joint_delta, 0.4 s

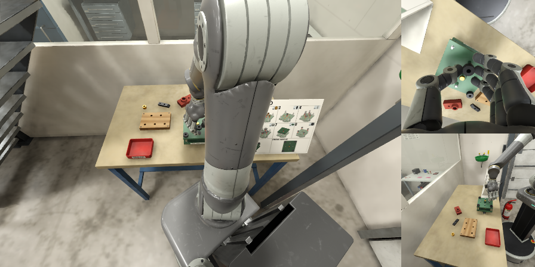R joints 39 6 13 132 -15 50 -120, 395 -166 164, 0 0 -100, 13 99 0, 23, tips 0 -23 175, 30 18 177, 0 23 179, -30 18 177. Torso joints 816. Base. Head -36 55. Camera -2 115 794, 46 -34 -82, -59 -81 0

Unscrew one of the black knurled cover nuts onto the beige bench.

R408539497455497507934485t500506498i500500500m500492498r500500500 B500500500
